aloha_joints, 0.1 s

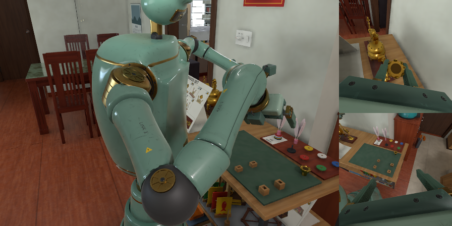R joints 68 54 -49 135 -125 82 -22, 409 -107 416, 38 61 -69, 92 -35 20, 110. L joints 79 97 -101 102 65 -102 -30, 272 730 264, -11 81 -58, 99 14 0, 36. Torso joints 394. Base. Camera 327 -772 720, -27 87 -41, 96 29 -1
[1.381, 1.699, -1.760, 1.773, 1.141, -1.788, -0.516, 0.33, 1.181, 0.946, -0.852, 2.356, -2.182, 1.437, -0.387, 1.00, 0.394, 0.000, 0.000, 0.000]

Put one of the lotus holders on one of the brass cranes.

[1.375, 1.716, -1.761, 1.767, 1.124, -1.757, -0.538, 0.24, 1.182, 0.946, -0.852, 2.357, -2.182, 1.437, -0.386, 1.00, 0.394, 0.000, 0.000, 0.000]
